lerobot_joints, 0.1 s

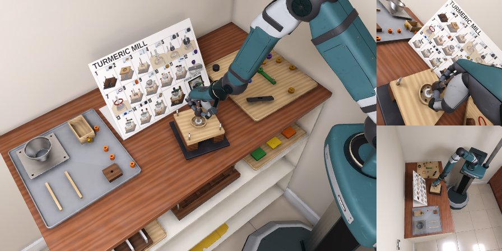R joints 40 43 119 -19 4, 470 -320 116, 3 3 -100, 73 -69 0, 14, tips 17 26 107, 17 65 108, 6 45 63. Torso joints 861. Base. Camera 516 454 1029, -1 -62 -78, -100 3 -1
{"j1.pos": 39.9, "j2.pos": 42.9, "j3.pos": 119.0, "j4.pos": -19.1, "j5.pos": 4.2, "grip.pos": 14, "thumb_x.pos": 17.3, "thumb_y.pos": 26.3, "thumb_z.pos": 107.0, "index_x.pos": 17.4, "index_y.pos": 65.2, "index_z.pos": 108.3, "middle_x.pos": 6.2, "middle_y.pos": 44.7, "middle_z.pos": 62.6, "t1.pos": 861.3, "forward.pos": 0.0, "left.pos": 0.0, "turn_left.pos": 0.0}

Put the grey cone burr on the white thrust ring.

{"j1.pos": 39.9, "j2.pos": 43.0, "j3.pos": 118.9, "j4.pos": -19.2, "j5.pos": 4.2, "grip.pos": 0, "thumb_x.pos": 17.2, "thumb_y.pos": 30.9, "thumb_z.pos": 104.2, "index_x.pos": 18.4, "index_y.pos": 58.4, "index_z.pos": 105.4, "middle_x.pos": 6.2, "middle_y.pos": 44.7, "middle_z.pos": 62.8, "t1.pos": 861.3, "forward.pos": 0.0, "left.pos": 0.0, "turn_left.pos": 0.0}
